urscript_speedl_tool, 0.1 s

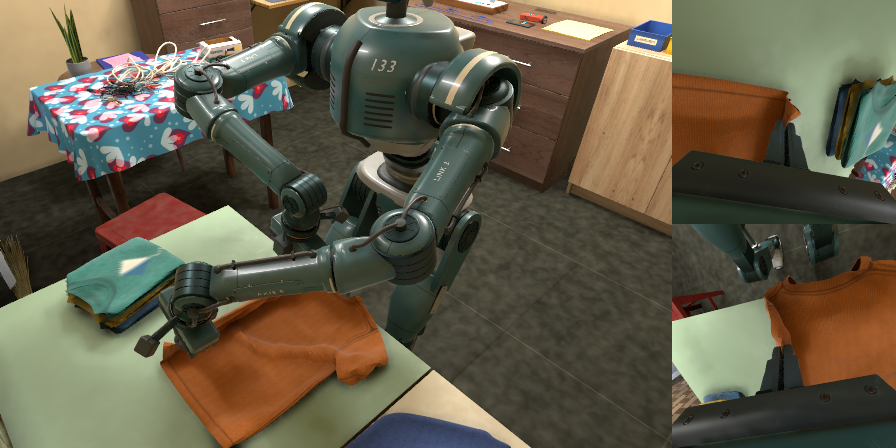R -88 664 716, -16 97 17, 64 23 -73, 3. L -273 686 558, -34 90 28, -59 -44 68, 2. Base. Camera 738, 0 61 79, 100 1 0

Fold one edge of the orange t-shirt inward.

speedl(in_tool([0.005, 0.084, 0.023, 0.22, 0.00, 0.01]), a=5) # right
rq_move(249) # right
speedl(in_tool([-0.008, -0.052, 0.005, -0.42, 0.02, 0.02]), a=5) # left
rq_move(255) # left
set_base([0.000, 0.000, 0.00])
